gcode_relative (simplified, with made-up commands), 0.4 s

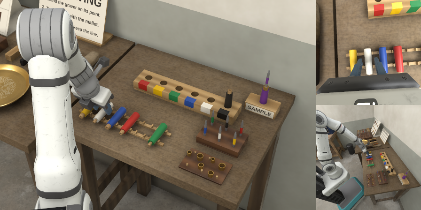R 521 -90 37, 32 -24 -92, -59 -80 0, 36. Base. Camera -566 -135 1039, 73 -8 -68, -12 -99 -1

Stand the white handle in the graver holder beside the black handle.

G91 G1 X0.0 Y-0.1 Z-8.7 A0.0 B0.0 C0.0 S12.2
